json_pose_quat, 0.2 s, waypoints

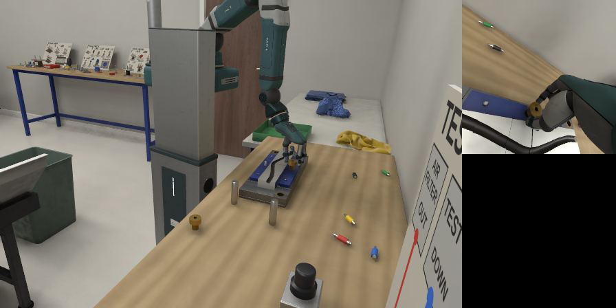R -10 -433 76, 0 0 -100, -20 -98 0, 21, tips 15 22 125, 15 72 126, 7 45 69. Base. Camera -973 -834 490, 77 53 -36, 58 -82 4
{"arm": {"position": [-0.010, -0.433, 0.076], "rotation": [0.001, 0.995, -0.099, 0.001], "gripper": 0.021, "thumb": [0.015, 0.022, 0.125], "index": [0.015, 0.072, 0.126], "middle": [0.007, 0.045, 0.069]}, "base": [0.000, 0.000, 0.000]}

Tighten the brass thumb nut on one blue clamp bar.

{"arm": {"position": [-0.011, -0.433, 0.076], "rotation": [0.000, 0.995, -0.100, 0.000], "gripper": 0.014, "thumb": [-0.002, 0.028, 0.125], "index": [0.032, 0.066, 0.126], "middle": [0.007, 0.045, 0.068]}}
